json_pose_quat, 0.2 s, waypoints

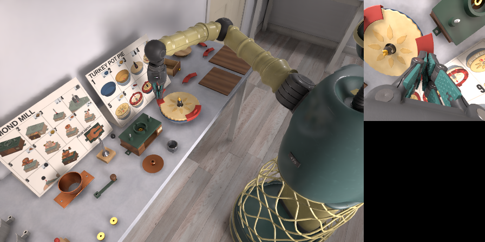R 573 -529 1013, 0 0 -100, 93 -36 0, 4. Base. Camera 783 335 1822, -23 -62 -75, -94 35 0
{"arm": {"position": [0.573, -0.529, 1.013], "rotation": [0.002, 0.824, 0.567, -0.001], "gripper": 0.004}, "base": [0.000, 0.000, 0.000]}

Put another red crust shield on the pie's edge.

{"arm": {"position": [0.563, -0.541, 0.978], "rotation": [0.002, 0.824, 0.566, -0.001], "gripper": 0.000}, "base": [0.000, 0.000, -0.001]}
